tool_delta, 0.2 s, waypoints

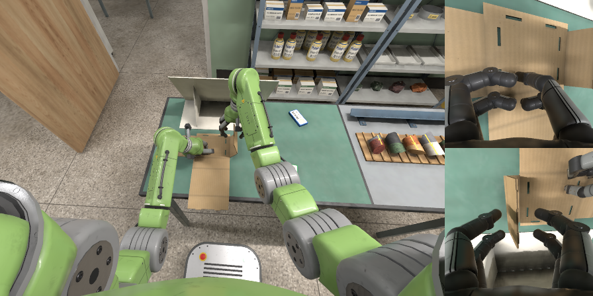R 45 635 473, -8 100 0, -100 -8 3, 47, tips 18 -32 146, 18 31 146, -18 31 146, -18 -31 146. L -79 720 436, 37 85 36, 92 -38 -6, 0, tips 0 0 147, 18 -11 108, -18 -11 108, -18 11 108. Base. Head 4 58. Camera 1597, 0 85 53, 100 0 0

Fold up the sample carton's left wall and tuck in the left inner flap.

R499498489502500500489t500508500i500494500m500494500r500505500 L494496508501499500500t500499500i500500500m500500500r500500500 B500500500
